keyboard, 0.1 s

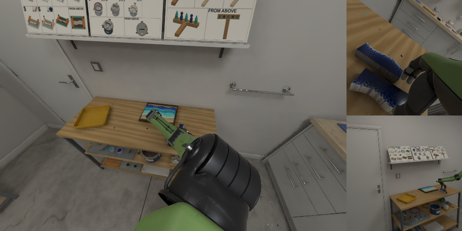R -22 730 511, 3 100 0, 98 -3 -17, 57, tips 15 11 125, 24 83 125, 6 83 125, -10 40 66. Base. Head -57 46. Camera 1635, 0 72 70, 100 0 0

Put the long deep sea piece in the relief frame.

> f1 w1
